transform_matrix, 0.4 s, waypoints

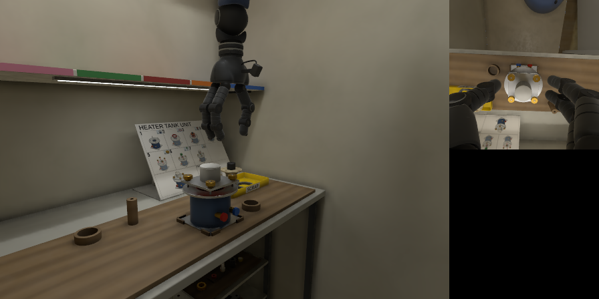R 807 -199 279, 0 0 -100, 1 100 0, 84, tips 0 -54 176, 15 52 178, -15 52 178. Base. Camera 369 310 344, 66 -73 -17, -74 -67 1
matrix: -1.000 0.009 -0.003 0.807 0.009 1.000 0.003 -0.199 0.003 0.003 -1.000 0.279; gripper: 0.084; thumb: 0.000 -0.054 0.176; index: 0.015 0.052 0.178; middle: -0.015 0.052 0.178
base: 0.000 0.000 0.000

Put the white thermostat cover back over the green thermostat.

done
